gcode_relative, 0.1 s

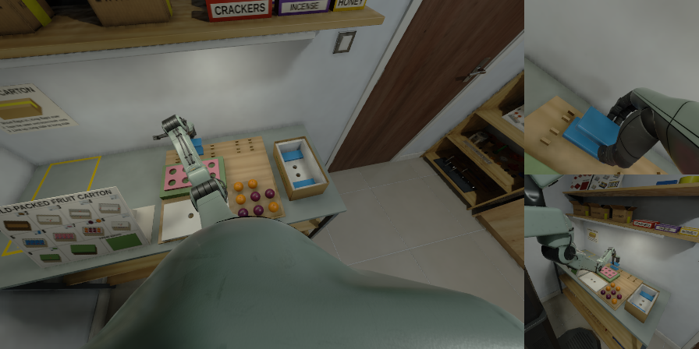R 823 240 108, 3 0 -100, 100 1 3, 52, tips 20 21 149, 30 93 150, 8 93 150, -13 51 68. Base. Head -12 57. Camera 99 -13 813, 53 -11 -84, -20 -98 0

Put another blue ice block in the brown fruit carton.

G91 G1 X-8.4 Y-15.8 Z8.7 A0.0 B0.0 C0.0 S37.2
M100 (index) 0.5 -1.2 -0.8
M100 (middle) -0.1 -0.9 0.1
